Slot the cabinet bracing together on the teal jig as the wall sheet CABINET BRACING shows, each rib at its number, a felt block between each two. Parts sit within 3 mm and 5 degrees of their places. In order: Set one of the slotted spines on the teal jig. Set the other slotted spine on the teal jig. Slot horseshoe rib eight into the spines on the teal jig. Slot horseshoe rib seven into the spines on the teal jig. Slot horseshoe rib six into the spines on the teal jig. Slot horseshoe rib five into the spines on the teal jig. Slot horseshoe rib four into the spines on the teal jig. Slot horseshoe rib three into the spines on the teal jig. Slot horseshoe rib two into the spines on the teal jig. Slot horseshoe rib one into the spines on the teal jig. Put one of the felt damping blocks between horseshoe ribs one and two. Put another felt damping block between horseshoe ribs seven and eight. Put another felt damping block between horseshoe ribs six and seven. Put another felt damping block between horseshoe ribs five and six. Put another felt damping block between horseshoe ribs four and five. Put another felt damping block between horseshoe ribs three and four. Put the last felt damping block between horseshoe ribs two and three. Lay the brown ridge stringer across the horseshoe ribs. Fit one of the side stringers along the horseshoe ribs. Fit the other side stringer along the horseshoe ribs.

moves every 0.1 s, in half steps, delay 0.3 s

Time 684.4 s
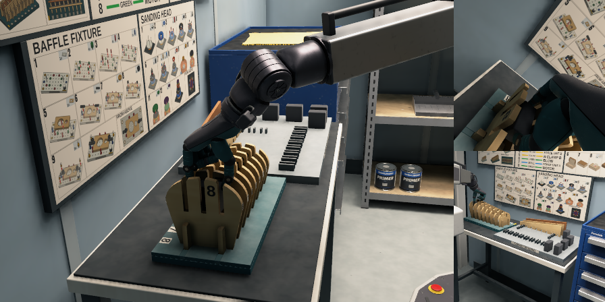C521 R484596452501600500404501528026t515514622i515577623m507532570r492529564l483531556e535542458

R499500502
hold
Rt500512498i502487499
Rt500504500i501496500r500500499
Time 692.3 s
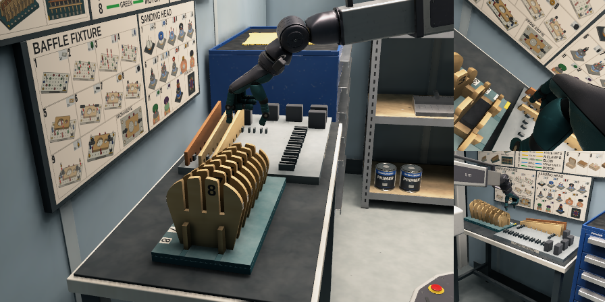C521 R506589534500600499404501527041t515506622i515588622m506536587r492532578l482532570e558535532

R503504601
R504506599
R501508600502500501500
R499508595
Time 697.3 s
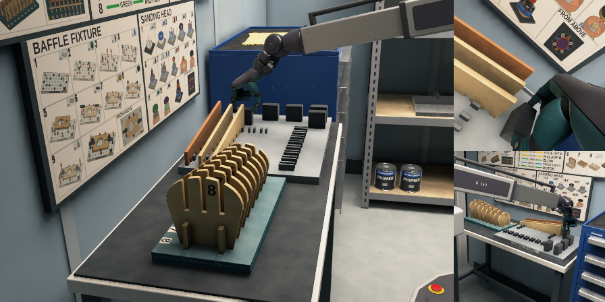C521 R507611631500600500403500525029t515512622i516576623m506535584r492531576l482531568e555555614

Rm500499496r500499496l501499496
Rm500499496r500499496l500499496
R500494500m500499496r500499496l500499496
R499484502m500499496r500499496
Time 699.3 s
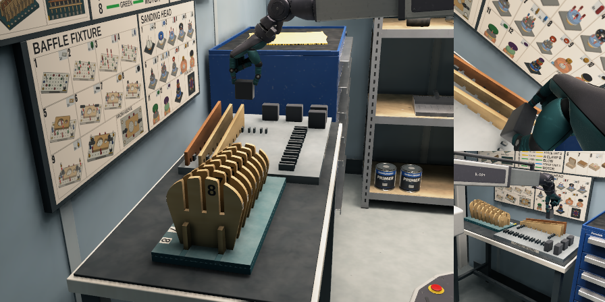C521 R507580594500600501404500526026t514512622i514576623m507532570r492529564l483531556e557528580

R496498403498500499500
R499496400
R500494402
R501496405
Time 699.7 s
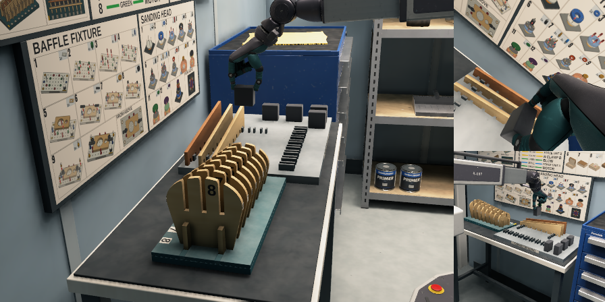C521 R506579572500600500404500527026t514513622i514576623m507532570r492529564l483531556e557528561

R502498408
R500500407
R498500406
R496498403
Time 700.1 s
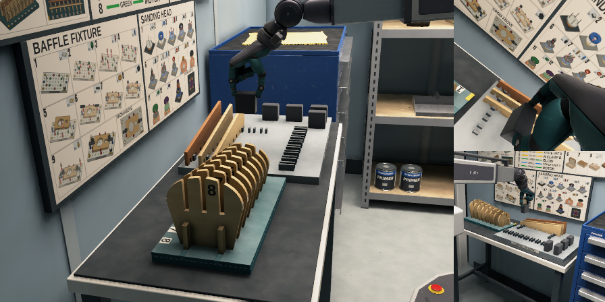C521 R506579550500600500404500527026t514513622i514576623m507532570r492529564l483531556e559527543

R493496404498502499500
R488492404
R482488403
R475488405
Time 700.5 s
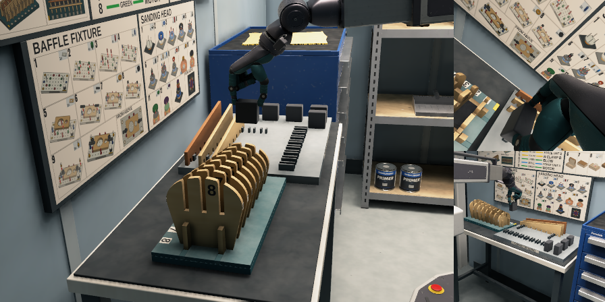C521 R506578529500600500404500527026t514513622i514576623m507532570r492529564l483531556e558526525

R468490406
R465488409
R466488412
R468492411
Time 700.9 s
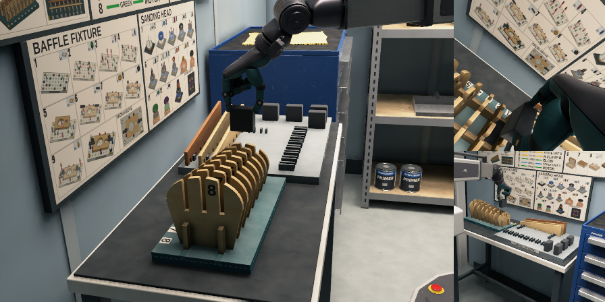C521 R501576507500600500404500528026t514513622i514576623m507532570r492529564l483531556e553524507

R473496410
R475498411
R476498418
R476496429
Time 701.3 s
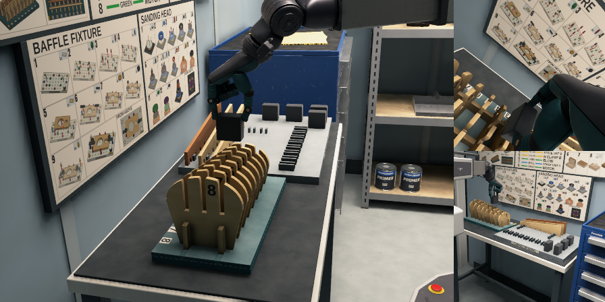C521 R494574486500600500404500528026t514513622i514576623m507532570r492529564l483531556e545523489

R480496439
R486498451
R490502461
R491508470
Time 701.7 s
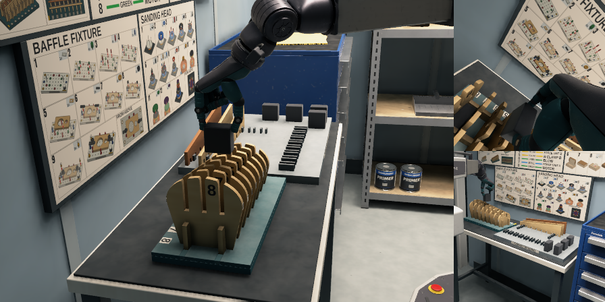C521 R489573469500600500404500528026t514513622i514576623m507532570r492529564l483531556e540522474

R491510479
R494510489
R498506495
hold
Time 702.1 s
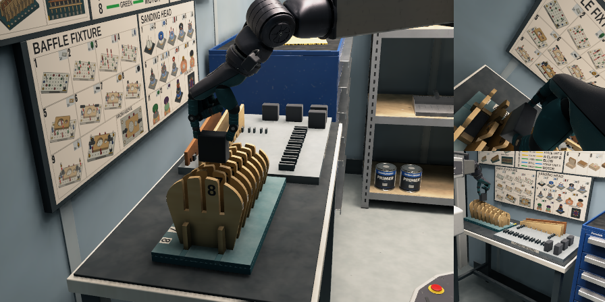C521 R487575462500600500404500527026t514513622i514576623m507532570r492529564l483531556e538524467

hold
hold
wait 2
R500500504
hold
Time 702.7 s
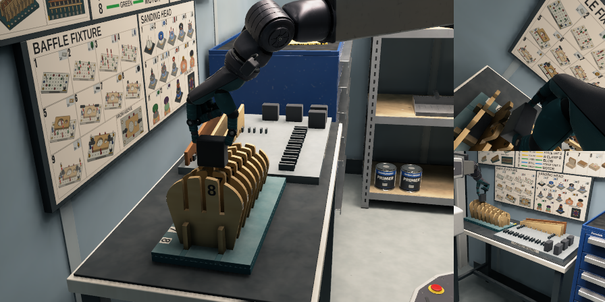C521 R487576461500600500404500527026t514513622i514576623m507532570r492529564l483531556e537524467

hold
R499498502
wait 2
R500502504
R500504506
R500504504
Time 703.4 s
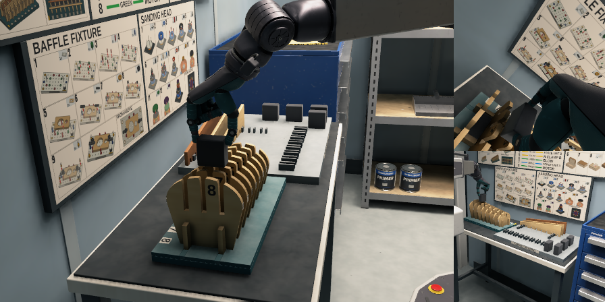C521 R487576461500600500404500527026t514513622i514576623m507532570r492529564l483531556e538524467

R501504503
hold
hold
hold
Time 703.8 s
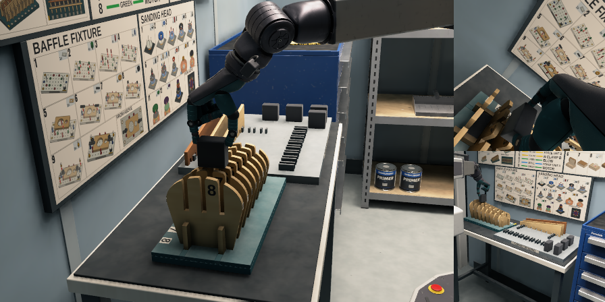C521 R487577462500600500404500527026t514513622i514576623m507532570r492529564l483531556e538525467

R500502500
R499504497
R497502497
R497500497
R499500497
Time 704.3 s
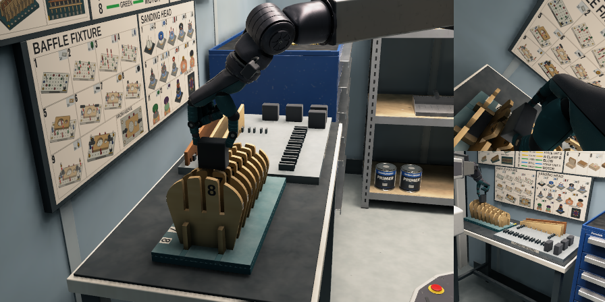C521 R487577461500600500404500527026t514513622i514576623m507532570r492529564l483531556e538526467

R499504497t500518496l500500501
R500506500
R499506502
R500506504
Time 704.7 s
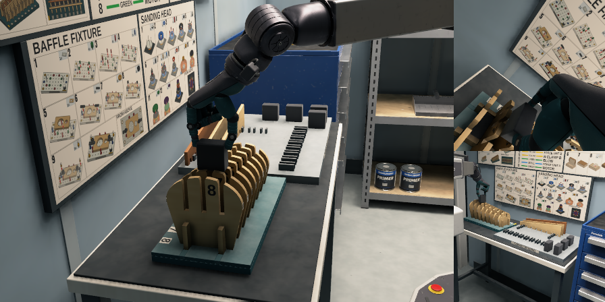C521 R487578460500600500404500527026t514513622i514576623m507532570r492529564l483531556e537526466

R500506504
R499506502
R499506502
hold
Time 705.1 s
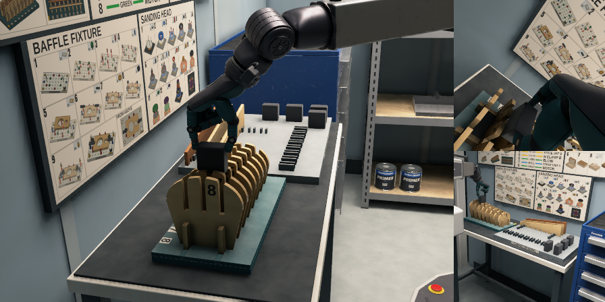C521 R487579461500600500404500527026t514513622i514576623m507532570r492529564l483531556e537527466

hold
hold
R499504502
R500510500
R502518501
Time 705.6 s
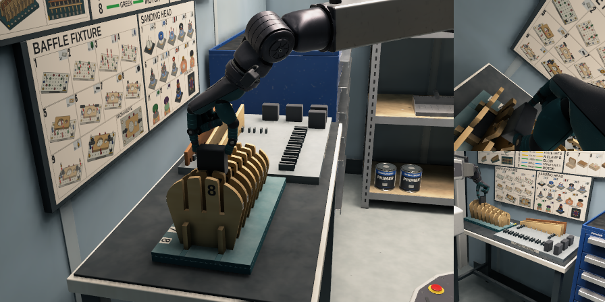C521 R487580461500600500404500527026t514513622i514576623m507532570r492529564l483531556e537528466

R501522503
R500526504
R501530503
R499532502
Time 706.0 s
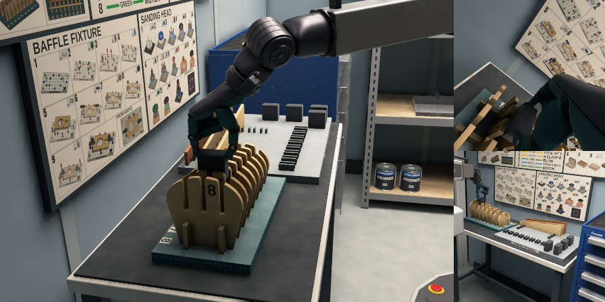C521 R487584460500600500404500527026t514513622i514576623m507532570r492529564l483531556e538531466

R497532501
R497530501
R499530502
R499526502
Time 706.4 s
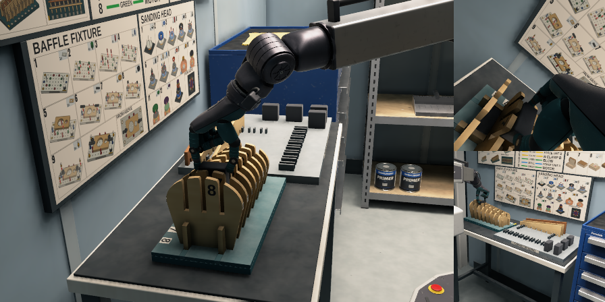C521 R487591460500600500404500527026t514513622i514576623m507532570r492529564l483531556e537538466

R499518502
R499514502
R499512502
hold
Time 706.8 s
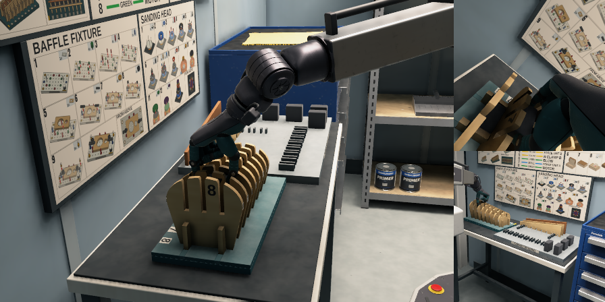C521 R487597460500600500404500527026t514513622i514576623m507532570r492529564l483531556e537543466

hold
hold
Rt500509499i501490500
Rt501500500i501500500r500500501
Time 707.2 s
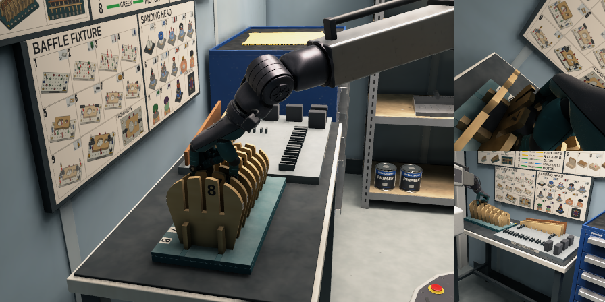C521 R487598460500600500404500527026t514513622i514576623m507532570r492529564l483531556e537544466

Rt500499500i500500499r500500501
Rt500499500i500500499r500500499
Rt500499500r500500499
Rt500499500i500501501
Rt500495500i500505501m500500501r500500501
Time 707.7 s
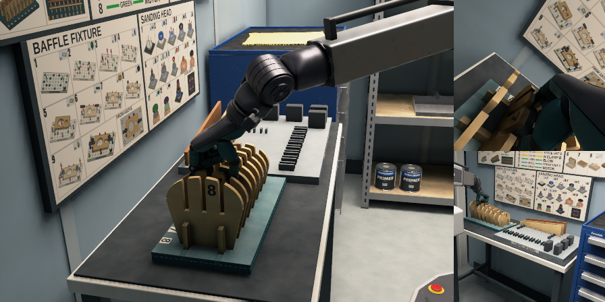C521 R487598460500600500404500527029t514512622i514579622m507532570r492529565l483531556e537544466

Rt500493499i500509499m500501508r499501505l500500502
Rt501495499i501508499m500502509r499501506l500500508
Rt501499500m500502509l500500508
Rm499503509r500500506l499501509
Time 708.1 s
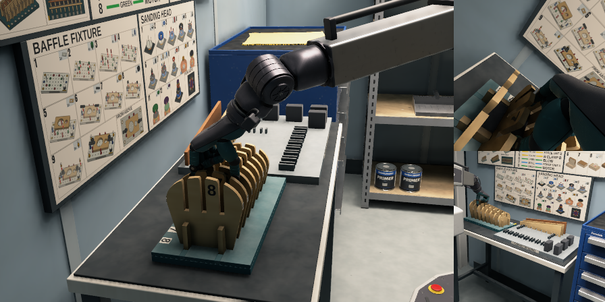C521 R487598460500600500404500527036t514507622i514584623m507532572r492529566l483531557e537544466

Rr500500505
Rt500501500m500502505r500501503l500501505
Rm500501502r500501502
Rr500501502l500501502
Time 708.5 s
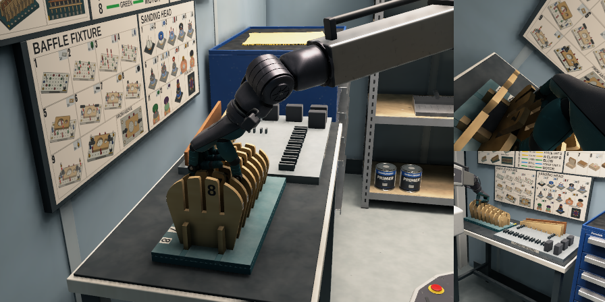C521 R487598460500600500404500527041t515506622i515589622m506535584r492530575l482531567e537544466

Rl500501502
hold
R499494502
R497484503
R497468501
R500452500
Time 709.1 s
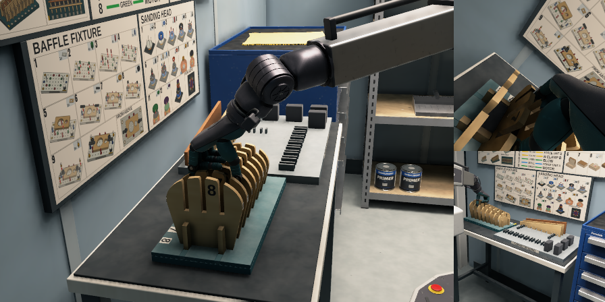C521 R487598460500600500404500527041t515506622i515589622m506536586r492531578l482532570e537544466

R502444510
R506446526
R514460549
R524488577
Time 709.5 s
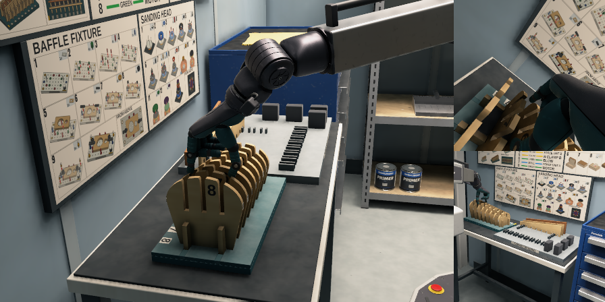C521 R487589461500600500404500527041t515506622i515589622m506536586r492531578l482532570e537536467

R528506594
R530510598
R529510595
R528510599
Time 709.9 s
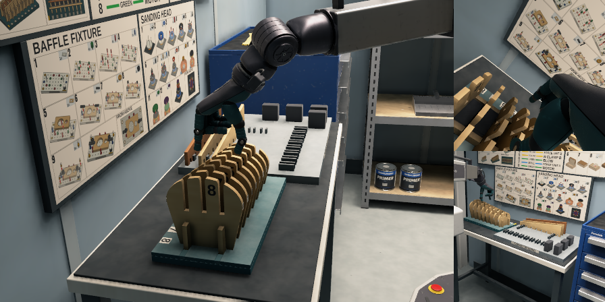C521 R491584476500600500404500527041t515506622i515589622m506536586r492531578l482532570e543532480

R528510599
R526510593
R527510592
R527508590
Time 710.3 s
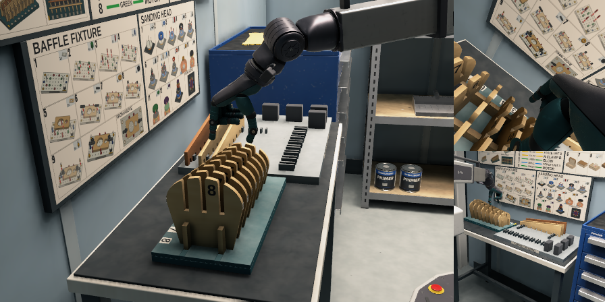C521 R498587498500600499404500527041t515506622i515589622m506536586r492531578l482532570e550534499

R531508591
R531508596
R537508594
R544508586
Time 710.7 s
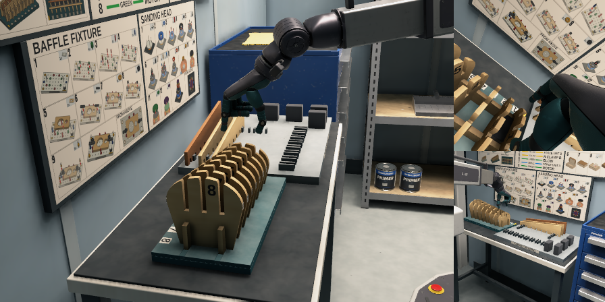C521 R504589518500600499404500527041t515506622i515589622m506536586r492531578l482532570e556535516

R550508582
R551508585
R552508583
R555506580
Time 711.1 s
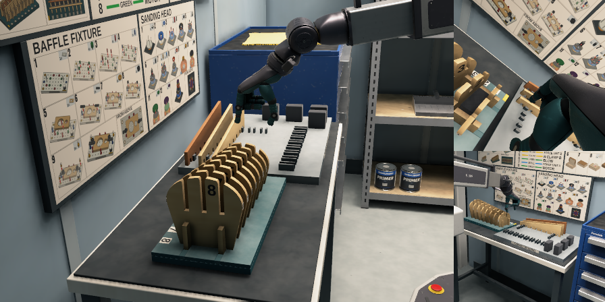C521 R514590537500600499404500527041t515506622i515589622m506536586r492531578l482532570e566536532

R555504580
R550504582503498499500
R549508584
R553510581
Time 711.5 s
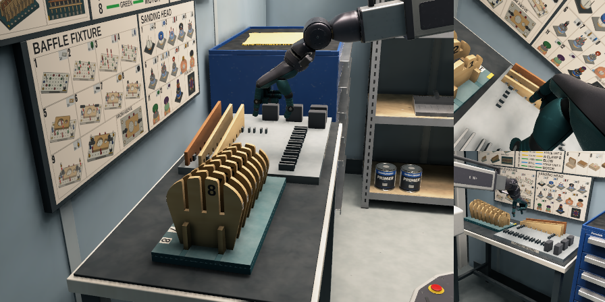C521 R526592555500600499404500527041t515506622i515589622m506536586r492531578l482532570e578537547

R555512580
R553510581
R553508585500500500500
R554508588
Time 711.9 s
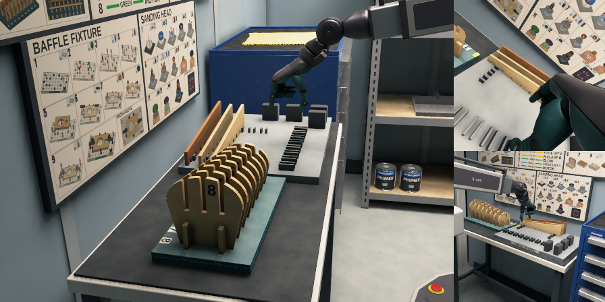C521 R538594573500600500404500526041t515506622i515589622m506536586r492531578l482532570e588539561

R551508585
R550508582
R548508581
R545506580
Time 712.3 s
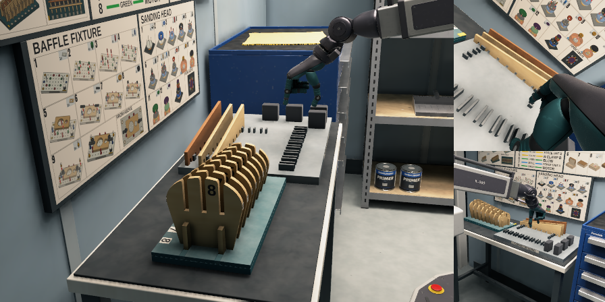C521 R549595592499600500403499526041t515506622i515589622m506536586r492531578l482532570e598540576

R538504570501500498500
R535506560
R527514544
R515522526
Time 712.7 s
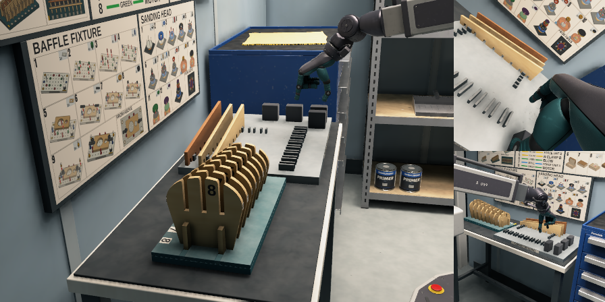C521 R559597609500600500403500526041t515506622i515589622m506536586r492531578l482532570e606541590

R507528514
R502530505
R500528500
R500520500
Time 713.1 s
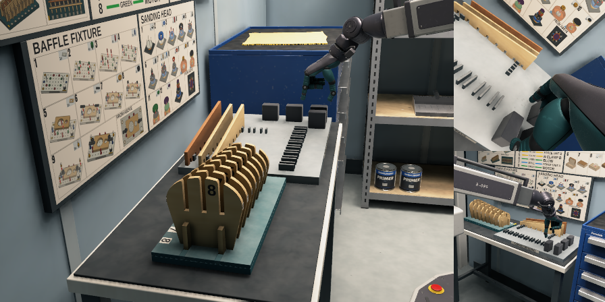C521 R564601616500600500403500526041t515506622i515589622m506536586r492531578l482532570e609545596

R500512500
hold
R498502499
hold
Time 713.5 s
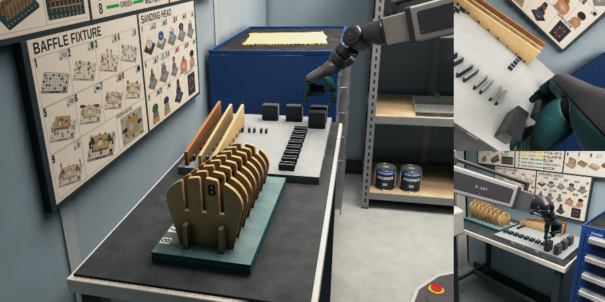C521 R564606616500600500403500526041t515506622i515589622m506536586r492531578l482532570e609548596

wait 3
R498500499
hold
R498502499
hold
hold
R498506499
R500514500
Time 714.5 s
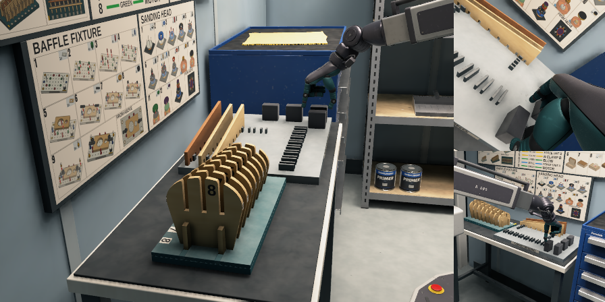C521 R564606616500600500403500526041t515506622i515589622m506536586r492531578l482532570e609549596

R499518502
R499518502
R500516500
R500510500
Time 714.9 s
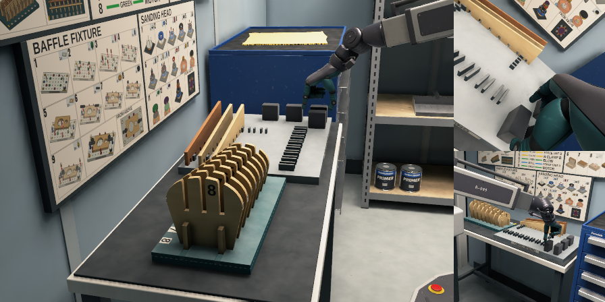C521 R564608616500600500403500526041t515506622i515589622m506536586r492531578l482532570e609551596

R499504502
R499502502
hold
hold
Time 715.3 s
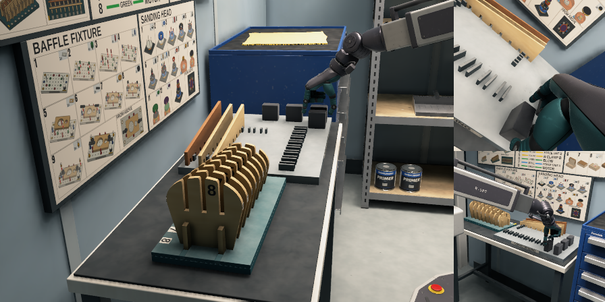C521 R564611616500600500403500526041t515506622i515589622m506536586r492531578l482532570e609553596

Ri500498500
Rt500503500i500495501
Ri500494501
Rt500503500i499493501
Rt500502500
Rt500502500i500498500
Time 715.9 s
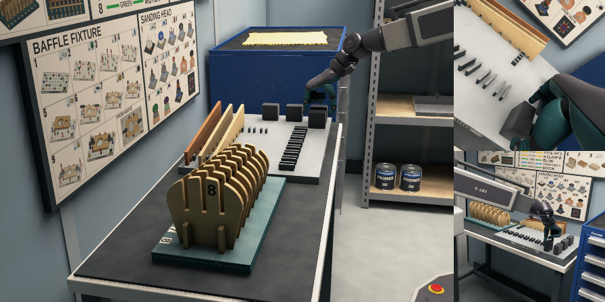C521 R565611616500600500403500526037t515508622i515585623m506536586r492531578l482532570e609553596

Rt500502500
Rt500503500
Rt500504500
Rt500505500i500504500
Rt500502500i500501500
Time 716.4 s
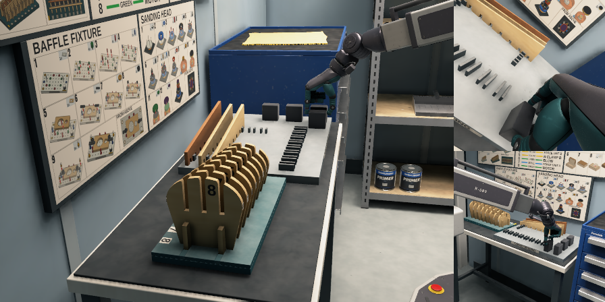C521 R565611616500600500403500526032t515512622i515580623m506536586r492531578l482532570e609553596

Rt501507499i501493500m500499498r500500498l501500499
Rt501512498i501487500m500498496r500499496l502499496
Rt501514497i501487500m500498496r500499496
Rt501516497i500487499m500498496r500499496l502499496
Rt501515497i500486499m500498496r500499496l502499496
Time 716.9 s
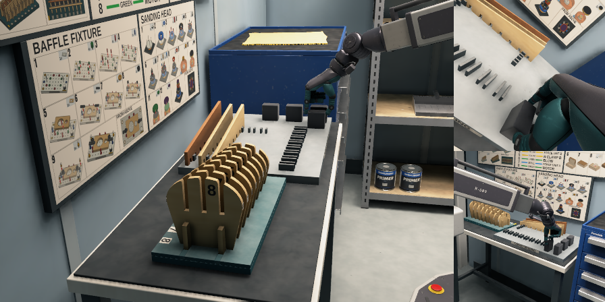C521 R565611616500600500403500526028t515515622i516581623m506536585r492531577l482532569e609553596

Rm500499496r500499496l501499496
Rm501499496r500499496l501499496
Rm501499496r500499496
Rm500499496r500499496l500500498
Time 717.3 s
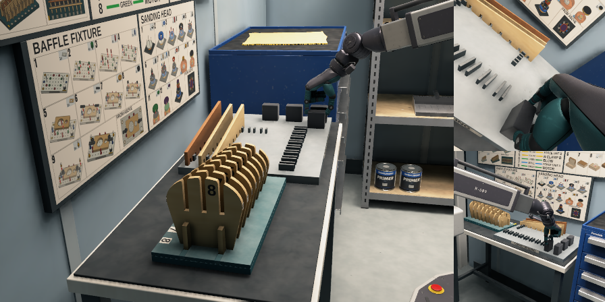C521 R565611616500600500403500526025t515517622i515581623m506533580r492530572l484530564e609553596

Rm500499496r500499496l500501498
hold
R498498499t500514497m500500497r500500497l500501499
R498490499
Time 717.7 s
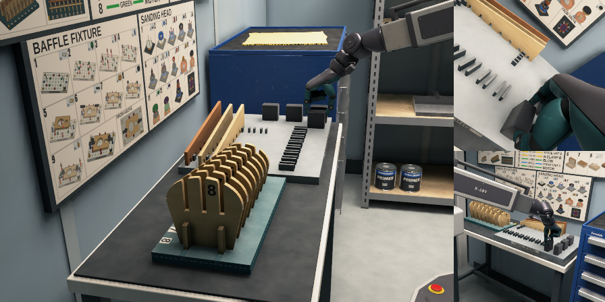C521 R565611616500600500403500526025t515517622i515580623m507532574r492528568l483530559e609553596

R498480499
R498464499i502486500m500501498r499501497l501500499
R494452493
R478452471
